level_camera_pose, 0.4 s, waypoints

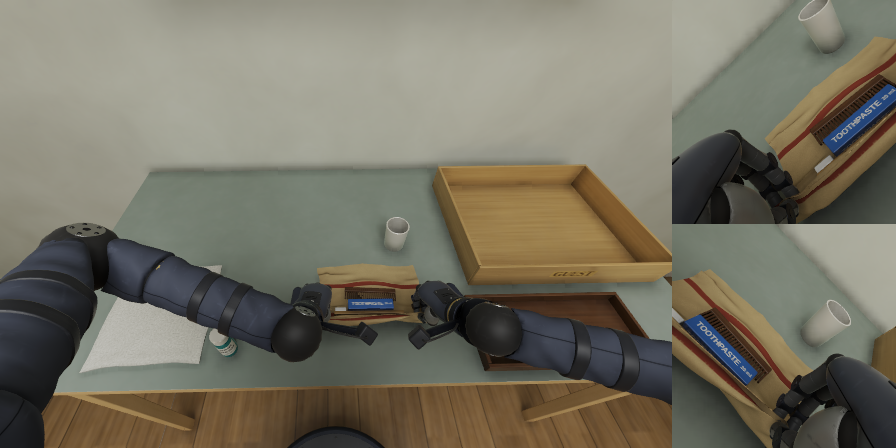R 187 603 263, -1 100 2, -22 -2 98, 0, tips 16 47 121, 21 59 125, 4 55 124, -13 53 122, -27 55 109. L -30 602 259, 0 100 2, -10 2 -99, 0, tips 16 -45 121, 21 -58 126, 4 -56 124, -12 -52 122, -28 -55 109. Base. Head 0 49. Camera 674, 0 75 66, 100 0 0
R547651316499600502478498598000t500500500i500500500m500500500r500500500l500500500 L492651315500600502490502401000t500500500i500500500m500500500r500500500l500500500 B500500500 E500500

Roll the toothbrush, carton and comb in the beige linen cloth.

R547657308499600505480494598000t500509496i500490496m500498499 L493657307500600506488506401000t501489495i499511496m500504498r500499500
